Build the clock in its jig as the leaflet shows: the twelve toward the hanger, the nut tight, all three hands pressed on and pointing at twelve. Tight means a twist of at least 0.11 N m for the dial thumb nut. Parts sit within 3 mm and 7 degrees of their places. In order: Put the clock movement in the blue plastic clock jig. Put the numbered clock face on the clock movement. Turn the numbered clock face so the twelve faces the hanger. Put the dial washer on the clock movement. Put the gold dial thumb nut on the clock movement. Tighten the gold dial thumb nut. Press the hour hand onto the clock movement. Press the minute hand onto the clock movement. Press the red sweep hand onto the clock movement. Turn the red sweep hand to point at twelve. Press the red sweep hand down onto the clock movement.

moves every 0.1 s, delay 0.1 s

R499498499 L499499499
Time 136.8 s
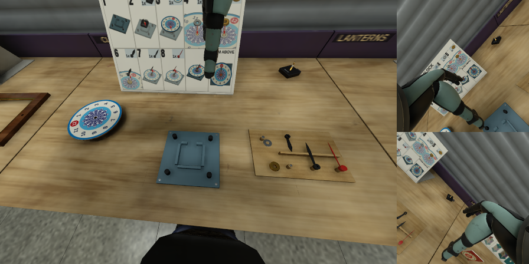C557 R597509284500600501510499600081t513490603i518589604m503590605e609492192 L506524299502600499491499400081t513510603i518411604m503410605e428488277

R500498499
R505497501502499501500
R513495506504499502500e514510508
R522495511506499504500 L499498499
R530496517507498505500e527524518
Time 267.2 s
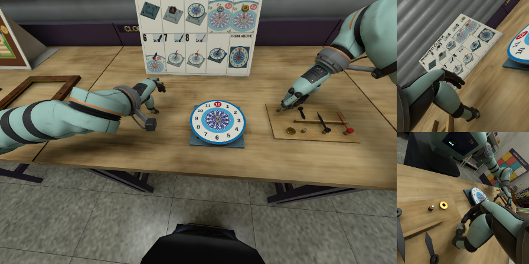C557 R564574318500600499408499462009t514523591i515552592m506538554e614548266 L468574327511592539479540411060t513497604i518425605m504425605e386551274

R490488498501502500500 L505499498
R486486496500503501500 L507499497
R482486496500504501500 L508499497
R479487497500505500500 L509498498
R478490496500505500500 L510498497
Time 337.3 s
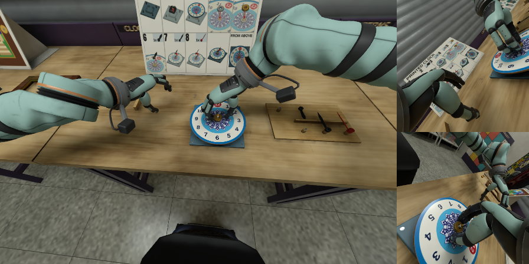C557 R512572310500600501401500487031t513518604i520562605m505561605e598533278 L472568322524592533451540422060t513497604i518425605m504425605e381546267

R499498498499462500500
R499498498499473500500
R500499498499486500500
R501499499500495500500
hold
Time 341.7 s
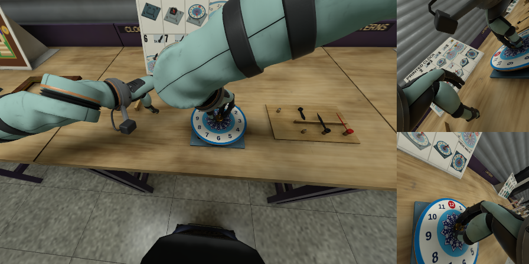C557 R514572311501600502580498560016t513525604i521552605m505555605e554491271 L473569323524592533451540422060t513497604i518425605m504425605e381546268

hold
Rt499505499i499498499m500497499
R501500498t500502500i500499500m500499500
R502500498t500499500i500501500m500501500
R503500498499498501500t500499500i500501500
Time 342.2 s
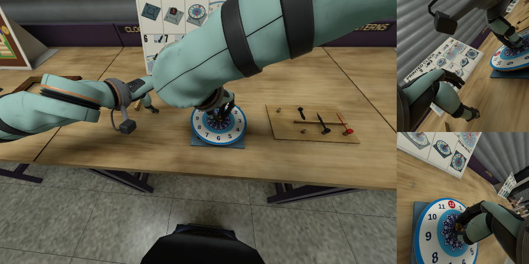C557 R514572311502600501580498559017t513524604i521552605m505556605e554491271 L472569323524592533451540422060t513497604i518425605m504425605e381546268

R502499499499490501500t500498500i500502500m500502500
R501499499499479500500t499498500i500502500m500503500
R501500498500466500500t499496500i500504500m500504500
R501500498500457501500
R501499499499454501500t500498500i500505500
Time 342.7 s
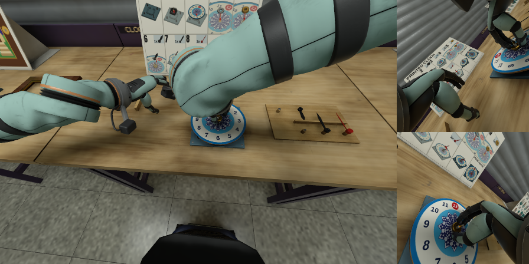C557 R514572311501600501552498586025t513520604i521556605m505559605e563493273 L472569323524591533451540423060t513497604i518425605m504425605e381546268

R500499499499453501500t500499500
R500499499500452501500t500499500i499503500m500501500
R501499499500452501500
R501499499500452501500t500499500
R501499499500452501500
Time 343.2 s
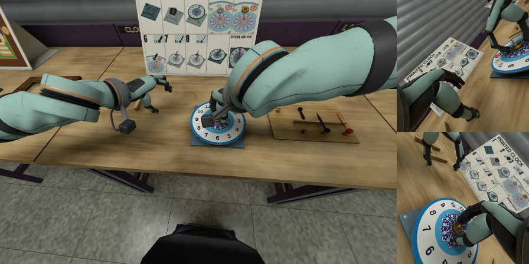C557 R513572311501600501466500594030t512519604i520561605m505561605e590509275 L472569323524592533451540423060t513497604i518425605m504425605e381546267

R501499499499452501500
R501499499499452501500
R500498500500452501500
R500498500500452501500
R500498500499452501500
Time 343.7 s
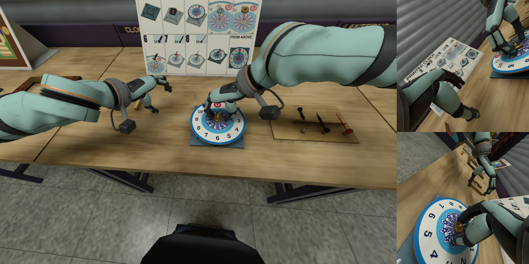C557 R512572311501600501405501531030t512518604i520561605m505561605e602523274 L472569323524592533451540422060t513497604i518425605m504425605e381546268

R500498499498452501500
R499498499499452501500
R499499499499454501500
R499498498499462501500
R499498498499473500500
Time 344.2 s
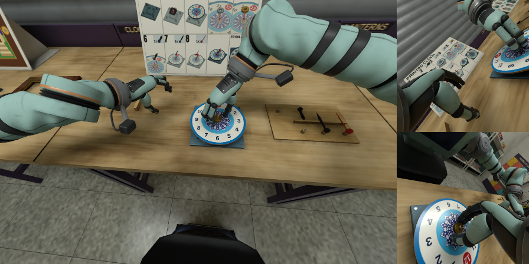C557 R512572310500600500415500447030t512518604i520561605m505561605e592535282 L472569323524592533451540422060t513497604i518425605m504425605e381546267

R500498499500486500500
R500498499500495500500
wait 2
Rt500502500i500498500m500498500
Rt500504500i500496500m500496500
Ri500496500m500496500
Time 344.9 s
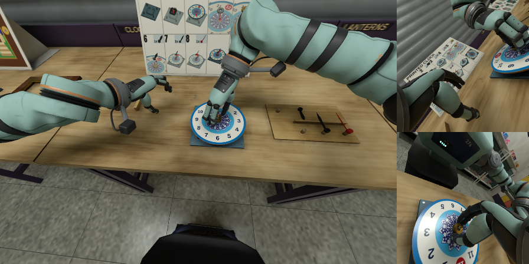C557 R512572310500600499427499432030t512518604i520561605m505561605e585536285 L472569323524592533451540422060t513497604i518425605m504425605e381546267

Rt500504500i500496500m500496500
Rt500503500i500496500m500496500
Rt500503500i500496500m500496500
Rt500498500i500496500m500496500
Ri500495500m500501500
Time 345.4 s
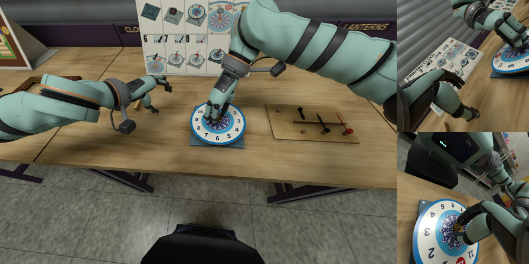C557 R512572310500600499427499432019t513523604i520554605m505555605e585536285 L472569323524592533451540422060t513497604i518425605m504425605e381546267

Rt500502500i500500499m500499500
Rt501508499i500499499m500498499
Rm500497499
Rt500505499
Rt500505499i499497500m500497499
hold
Rt500506499m500496499
R501499499500502500500
R501499499500509500500
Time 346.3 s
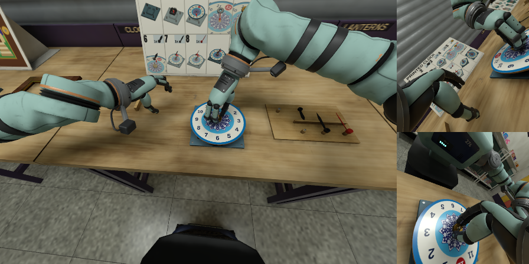C557 R512572310500600499426499432017t513524605i520552605m505554605e585536285 L472569323524592533451540422060t513497604i518425605m504425605e381546267

R500499499500518500500
R500499499501530500500i500497499e522496490
R501499499501539500500t501507498
R501499499500542501500t501508498i499496499m500495498
R501499499500543501500
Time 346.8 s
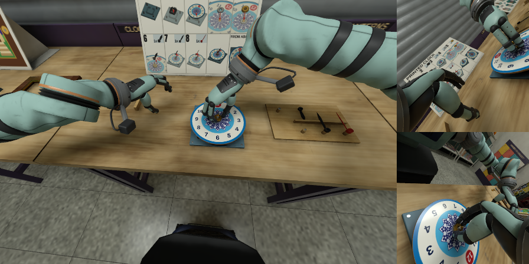C557 R512572310500600500403500477016t512524604i520552605m505554605e594534281 L472568323524592533451540423060t513497604i518425605m504425605e381546267

R501499499500543501500
R501499499501542500500
R501500499501543500500
R502500499500543501500e495471494
R502499499500543501500
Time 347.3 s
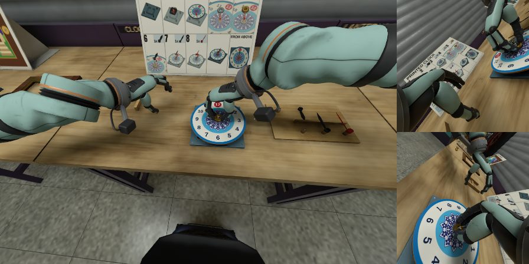C557 R512572311500600500416500555016t513525604i520552605m506554605e602522274 L472568323524591533451540423060t513497604i518425605m504425605e381546268

R502499499500543500500
R501499498501543499500
R501500498501543499500
R501500498501543499500
R502500498500543499500
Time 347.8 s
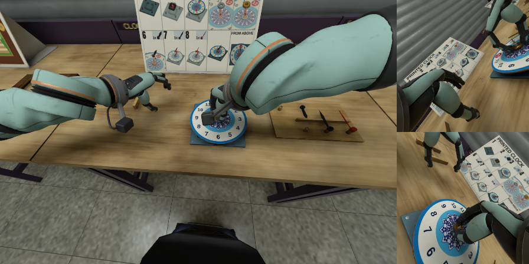C558 R512570310499600500481500598016t513526604i520553606m506555605e590505273 L472567322524591533451540422060t513497604i518425605m504425605e381545267

R502499498500543499500
R502499498501543499500t499506498i499494498m499493498
R502499498501543499500
R502499498500542499500
R501499498500535499500
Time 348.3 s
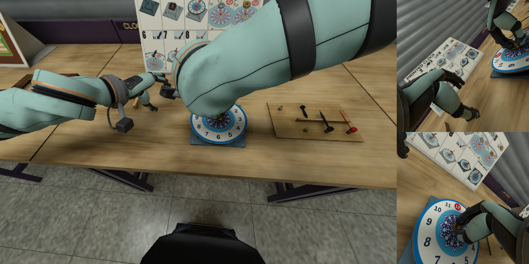C558 R513570310500600501558499581016t514525604i520553605m505554605e566492271 L472567322524592533451540422060t513497604i518425605m504425605e381545267

R501500498500525499500
R501500497500513499500
Rt498507499m500495498
hold
hold
R502500497t498505498i500497499m500496498
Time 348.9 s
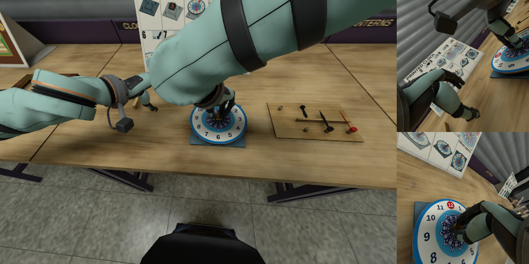C558 R513570310501600501580499560016t513525605i520552605m505554605e553489269 L472567322524592533451540422060t513497604i518425605m504425605e381545267

Rt499502500i500499500m500499500
Rt500499500i500501500m500501500
R503500498499498500500t500499500m500501500
R503500498499490500500t500498500i499502500m500502500
R502499499500480500500t500498500i499502500m500503500
R501499499500467500500t500495500i500506500m500506500
R501499498500457500500t499495500i500506500
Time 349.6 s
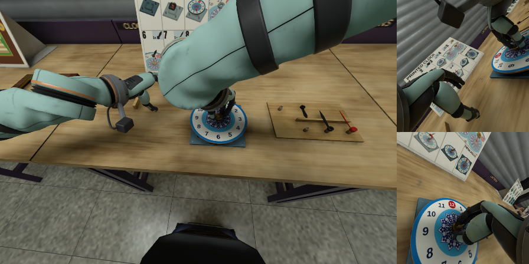C558 R514570310501600501570499571022t514522605i520556606m505556605e558489270 L472567322524591533451540422060t513497604i518425605m504425605e381545267

R501498499500453500500t499497500
R501498499500453500500
R501499499500453501500
R501499499499452501500
R502499499499452500500
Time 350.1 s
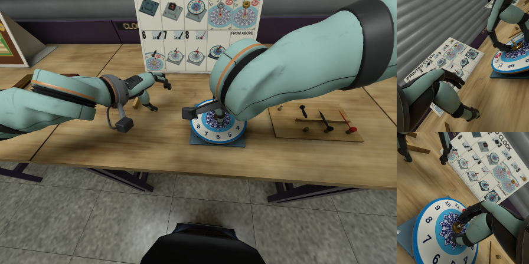C558 R513570310501600501492499600031t513518605i520561606m505561605e585501273 L472567322524591533451540422060t513497604i518425605m504425605e381545267

R501499499500452501500
R500499500500452501500
R500498500499453501500
R500498500499453501500
R500499500499452501500
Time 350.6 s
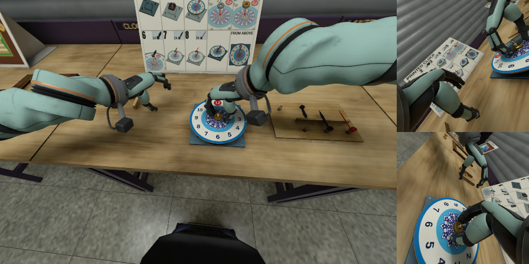C558 R512570310501600500417501555031t513518605i520561606m505561605e601517272 L472567322524592533451540422060t513497604i518425605m504425605e381545267

R500500500499452501500
R500499499499452501500
R500498498499452501500
R500498498499454501500
R499499499499462500500
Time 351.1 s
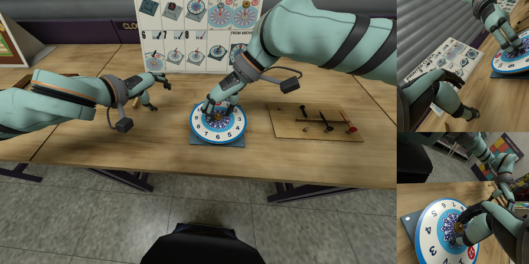C558 R512570309500600500405500469031t513517605i520562606m505561605e595532279 L472567322524592533451540422060t513497604i518425605m504425605e381545267

R499499499499473500500
R499498498500485500500
R500498498
hold
hold
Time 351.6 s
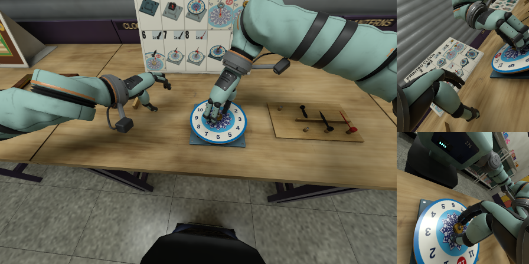C558 R512570309499600500427499432031t513517605i520562606m505561605e586534284 L472567322524592533451540422060t513497604i518425605m504425605e381545267

Rt500505500i500496500m500497500
Rt500507500i500494500m500495500
Ri500494500m500495500
Rt500505500i500494500m501495500
Rt500505500i500494500m501495500
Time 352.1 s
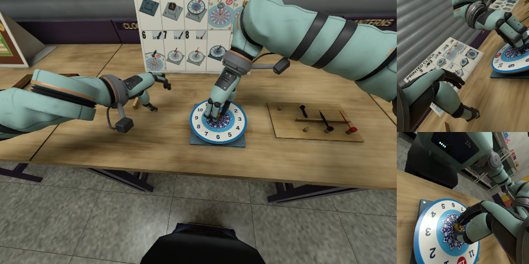C558 R512570309500600500426499432020t513523605i520556606m505556605e586534284 L472567322524592533451540422060t513497604i518425605m504425605e381545267

Rt500500499i500494500m500499500
Rt500503499i500498499m500498499
Rt500508498i499497499m500496498
Rt501511497i499497498m500495498
Rt501508498m500496499
hold
Rt500507498
hold
R501499499500501500500
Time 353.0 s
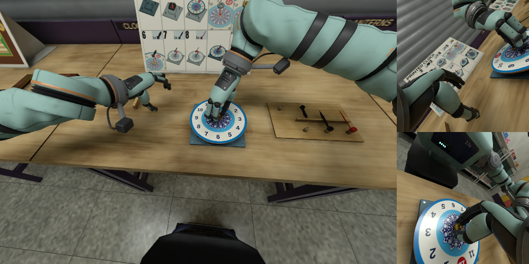C558 R512571309500600500426499432016t513525604i520553605m506555606e586534284 L472567322524592533451540422060t513497604i518425605m504425605e381545267

R501499499500509500500e505498498
R500498498500519500500
R500498498500530500500
R500499498500538500500
R500499499500542500500
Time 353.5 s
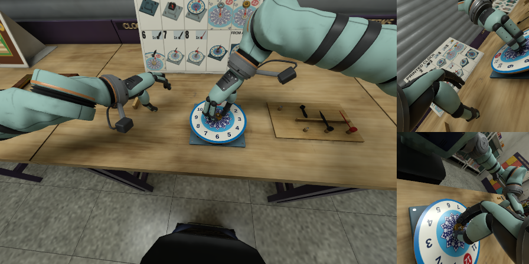C558 R512571309500600499408500462016t512525604i520552605m506555606e592533281 L472567322524592533451540422060t513497604i518425605m504425605e381545267

R501499499501542501500t501509498m499495498e521482484
R501499499501543501500
R500499499500543500500t501510497i500497499m499494497
R499499499500542500500
R499498499501542500500t501509498
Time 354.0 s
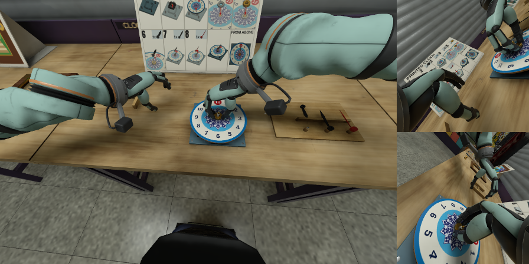C558 R512571309500600500409500540015t513526604i520552605m505555605e601521273 L472566322524592533451540422060t513497604i518425605m504425605e381545267

R500498499501543501500
R500498499500543501500
R501498498500543500500
R501498498500543499500
R501498499501543499500
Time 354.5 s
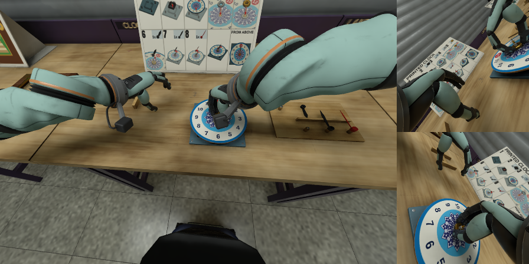C558 R512570310499600500466500594015t513526604i521552605m505555605e593507272 L472566322524592533451540422060t513497604i518425605m504425605e381545267

R501498499501543499500
R501498499500543499500
R501499498500543499500
R502499498500543499500
R502498498500542499500t499508498i498495499
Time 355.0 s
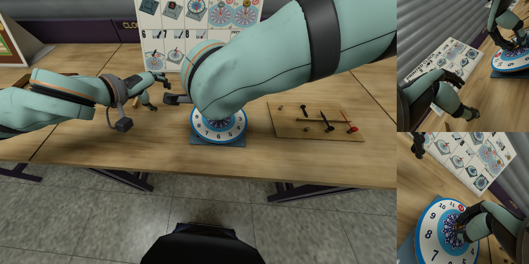C558 R513570310500600501544499590015t514526604i521553605m505555605e569493271 L472566321524592533451540422060t513497604i518425605m504425605e381545267

R502498497500534500500
R501499497500524500500
R501499497500513499500
hold
hold
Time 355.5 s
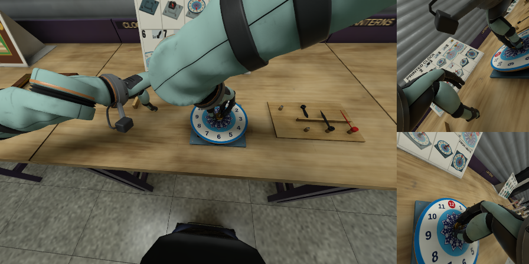C558 R514570309501600501580498560016t514526605i520553605m505555605e552488268 L472566321524592533451540422060t513497604i518425605m504425605e381545267

R502500497t499507498i499496499m500496499
Rt499502500i500499500m500499500
R503499498t500499500i500501500m500501500
R503499498499498500500t500499500i500501500m500501500
R502500498499490500500t500499500i500502500m500502500
R501500499499480501500t499499500i500502500m500503500
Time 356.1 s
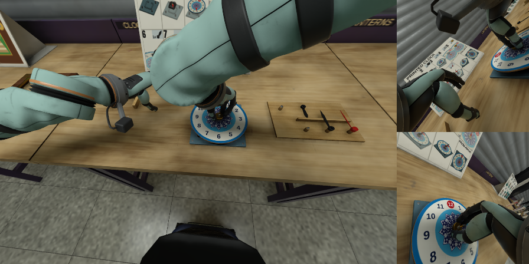C558 R514570310501600501578498562020t515523605i520555606m505556605e553488268 L472566321524591533451540422060t513497604i518425605m504425605e381545267

R501499499500467501500t499495500i500506500m500506500
R501499499500457500500t498494499m500504500
R501499499500453500500
R501498499500452500500t499498500
R500498499499452501500
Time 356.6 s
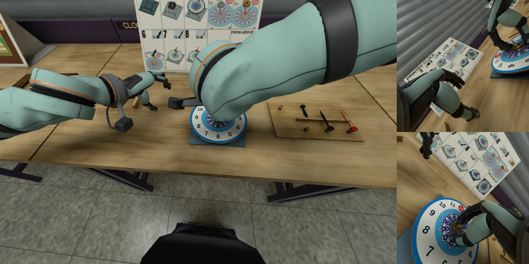C558 R513570310501600501518499598031t513517604i520561606m505561605e572493271 L472566322524591533451540422060t513497604i518425605m504425605e381545267

R500498499499453501500t500501500
R501499499500452501500
R501499499500452501500
R501499499500452501500
R501499499500452501500
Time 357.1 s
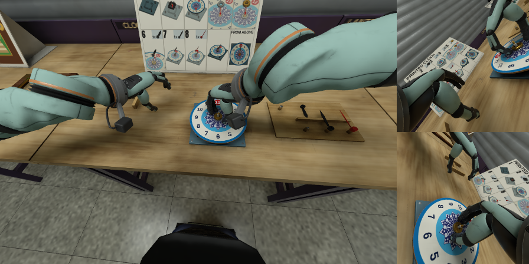C558 R512570309501600500434500575031t513518605i520561606m505561605e597510272 L472566321524592533451540422060t513497604i518425605m504425605e381545267

R501499500499453501500
R501498500499452501500
R500498500499452501500
R500498499499452501500
R500498498499452501500
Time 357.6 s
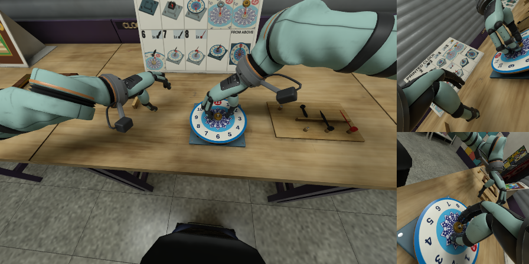C558 R512570309501600500400501496031t513518605i520561606m505561605e600526275 L472566321524592533451540422060t513497604i518425605m504425605e381545267

R499499499499453501500
R499499499499462501500e470507516
R499498499500473500500
R500498498500485500500
hold
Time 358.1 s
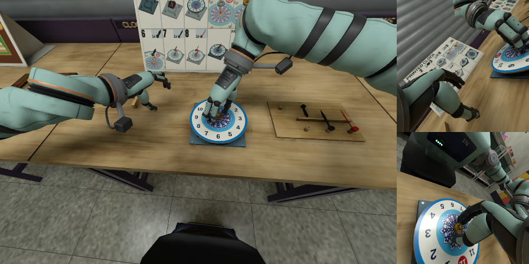C558 R512570308499600500425499434031t513518605i520561606m505561605e587532283 L472566321524592533451540422060t513497604i518425605m504425605e381544266

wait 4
R501499499
hold
hold
hold
Rt500505500i500494500m501495500
hold
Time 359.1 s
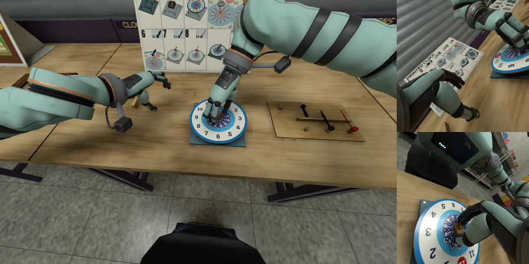C558 R512570308499600499426499432030t513518605i520561606m505561605e586532284 L472566321524592533451540422060t513497604i518425605m504425605e381544266

Rt499505500i500493500m500495500
Rt499504500i500493500m500495500
Rt500504500i500493500m500495500
Rt500499500i500493500m500500499
Rt500503499i499497499m500498499
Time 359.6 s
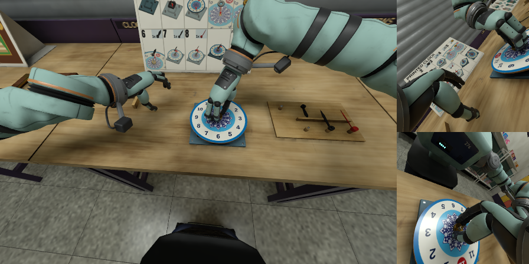C558 R512570308499600499426499432017t513523605i521552606m506555606e586532284 L472566321524592533451540422060t513497604i518425605m504425605e381544267

Rt501508498i498497498m500496498
Ri499498498
hold
Rt500506498
R500498499500505500500
R500498499500513500500
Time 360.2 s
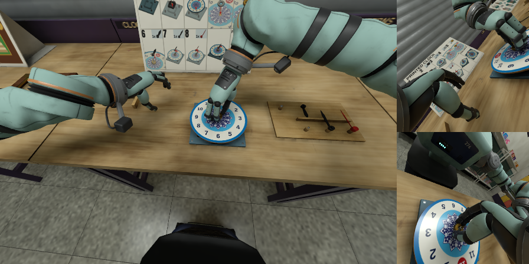C558 R512570308499600499426499433016t513524604i521551605m506555605e586532284 L472566321524592533451540422060t513497604i518425605m504425605e381544266

R501498499500524500500
R501498499500535500500
R500499499501541500500t501506499i499496499m499496499
R500499500501543500500t501507499m499495499e522484484
R500498500500543501500t501508498m499495498
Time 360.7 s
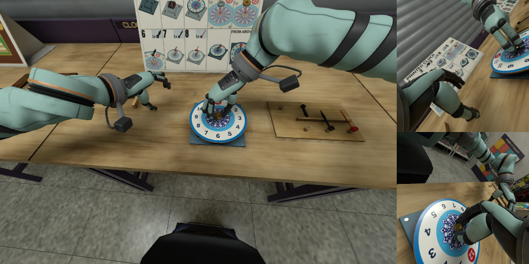C558 R512570309500600500401500485016t513524604i521551605m505555605e596530279 L472566321524591533451540422060t513497604i518425605m504425605e381544267

R501498500500543501500i499495499
R501499500500543500500
R501498499501542500500
R501498499501542500500
R500499499500543501500
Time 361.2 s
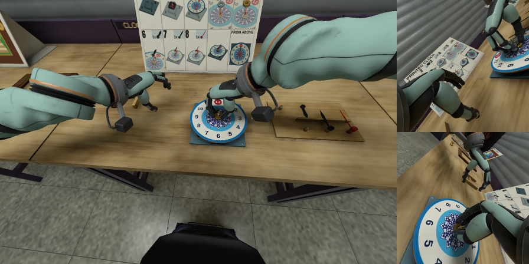C558 R512570310500600500421500561015t513525604i521551606m505555605e601515272 L472566322524591533451540422060t513497604i518425605m504425605e381545267

R500499499500543501500
R501499499501543500500
R501498498501543499500
R501498499500543500500
R501499499500543500500t499507499i498495498e451473499
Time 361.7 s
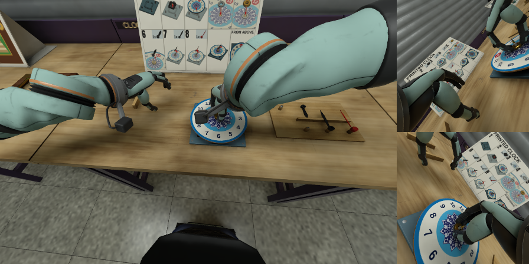C558 R512570310500600501489499599015t513526604i521551606m505555605e587501272 L472566322524592533451540422060t513497604i518425605m504425605e381545267

R501499498500543500500t499505499
R501498498501543499500t499505499i499496498m500496499
R502498498500543499500t499506498
R502498498500539500500t499507498i499495499
R501499497500530500500t499508498m500495499
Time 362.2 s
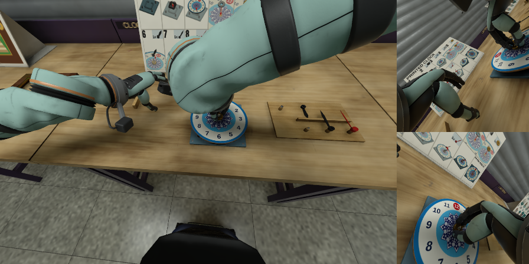C558 R514570310501600501564499577016t513525604i521551605m505554605e561488269 L472566321524592533451540422060t513497604i518425605m504425605e381545267

R501499497500518500500
R501500497500508500500t499505499m500497499
R501500497
Rt501504499i499496499m500497499
Rt501504499i499496499m500497499
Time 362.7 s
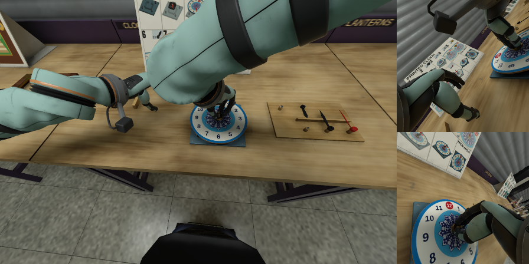C558 R514569310502600501580498559009t512529603i520549605m505552605e551487267 L472566322524592533451540422060t513497604i518425605m504425605e381545267

Rt501502499i499498499m500498499
R500502498t501497500i500504500m500503500
Rt501491501i501510500m500508500
R501502498t500489502i501511501m500509501
R501501499499494501500t500487502i500512501
R500501499499485501500t500486502i499506500
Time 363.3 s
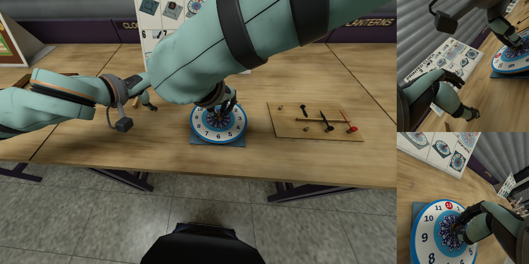C558 R514569310502600501580498560019t513527603i521558605m505559605e551487267 L472566322524592533451540422060t513497604i518425605m504425605e381545267

R499502498499473501500t500485502i499502500
R500501498499461501500t500494500e544514512
R501499498499454501500t500501500
R502499498500452501500t500504500
R501499499500452501500
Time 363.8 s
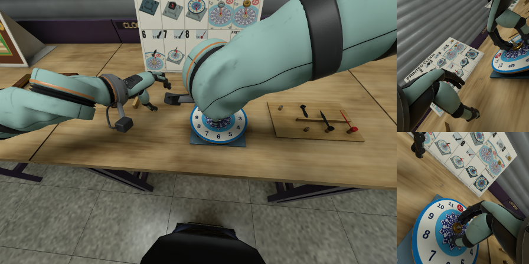C558 R513570310501600500527499596034t513515605i520561605m505561605e569491270 L472566322524591533451540422060t513497604i518425605m504425605e381545267

R500499499500452501500
R501499499500452501500
R502499499500453501500
R501499499499452501500
R501499500499452501500
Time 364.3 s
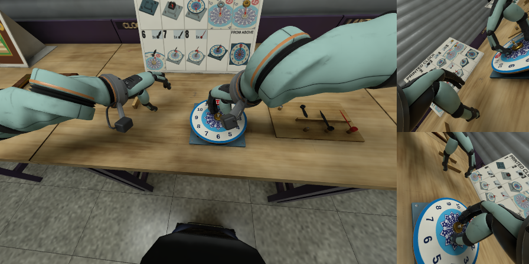C558 R512570310501600500442500581031t513517605i520561605m505561605e595508271 L472566322524592533451540422060t513497604i518425605m504425605e381545267

R501498500500452501500
R500498500500452501500
R500498500499453501500
R500498500499453502500
R500498499499452502500
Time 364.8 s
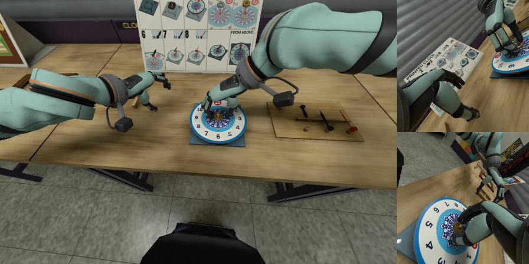C558 R512570309501600500400501505031t513517605i520561605m505561605e600523275 L472566322524592533451540422060t513497604i518425605m504425605e381545267

R500498499499452501500e471518520
R500498499499457500500
R499498499500467500500
R499498498500479500500
hold
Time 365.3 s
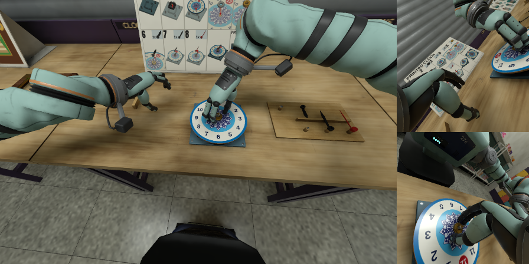C558 R512570308500600500424500435031t513517605i520561605m505561605e588532283 L472566321524592533451540422060t513497604i518425605m504425605e381545267

R501498499500498500500
hold
hold
Rt500506500i500495500m500495500
hold
Rt500506500i500495500m500495500
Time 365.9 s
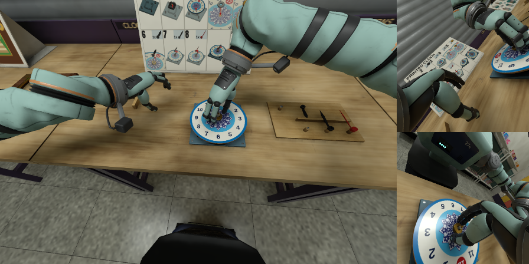C558 R512570308500600499427499432029t513518605i520560606m505560605e586532284 L472566321524592533451540422060t513497604i518425605m504425605e381545267

Rt500506500i500494500m500495500
Rt500506500i500495500m500495500
Rt500501500i500494500m500499500
Rt500505498i500498499m500498499
Rt500510497i500497499m500496498
